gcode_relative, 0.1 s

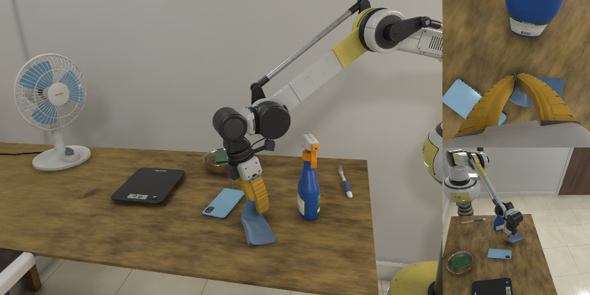R 615 354 26, -24 -12 -96, -65 76 6, 3. Camera 415 1323 620, 27 -88 -38, -96 -27 -7

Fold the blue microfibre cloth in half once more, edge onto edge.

G91 G1 X1.6 Y-1.3 Z-2.3 A-0.5 B0.2 C0.1 S5.9
